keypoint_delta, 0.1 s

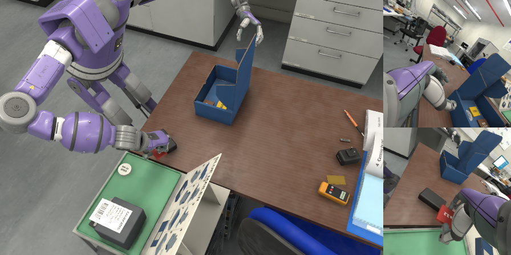R -164 963 611, -1 100 -2, 78 2 62, 25, tips 16 19 107, 16 74 108, 6 45 65, -10 42 57. L 199 879 1113, -37 42 -83, -92 -1 40, 52, tips 15 -14 124, 21 -81 126, 4 -80 125, -12 -81 122. Base. Camera 1771, -3 80 60, 100 4 0

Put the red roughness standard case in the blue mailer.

R530490525506500512486500486t500503499i500495499m500500500r500500500 L500500500504500498496500502t500500500i500500500m500500500r500500500 B500500500
